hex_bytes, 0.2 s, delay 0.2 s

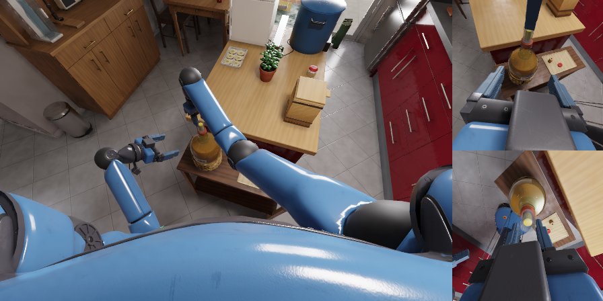R -121 624 492, 0 100 0, 69 0 72, 34. L -242 628 364, 60 57 55, 68 0 -74, 94. Camera 1752, 0 88 47, 100 0 0

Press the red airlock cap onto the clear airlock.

7CA8367D5800800800A29800800800800800800000
